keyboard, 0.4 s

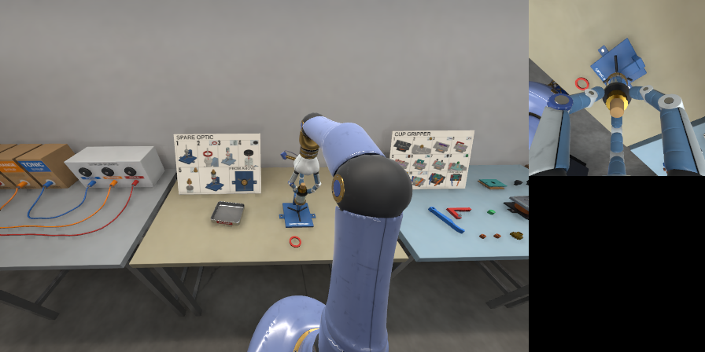R 148 464 508, 0 100 0, 89 0 45, 42, tips 0 -29 147, 25 14 147, -25 14 146. Base. Camera 1491, 0 63 78, 100 0 0

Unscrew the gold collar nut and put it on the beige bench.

> d2 e50 x1
